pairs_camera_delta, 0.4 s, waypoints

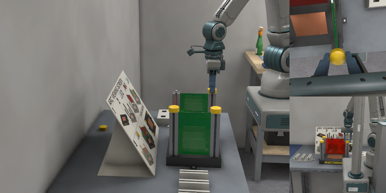R 263 -31 1450, 1 96 29, 12 -29 95, 35. Base. Camera 619, -2 -96 -30

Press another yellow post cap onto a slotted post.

position x=+0 y=+3 z=+1 rotation rx=+0.1 ry=+0.0 rz=+0.0 grip=+23
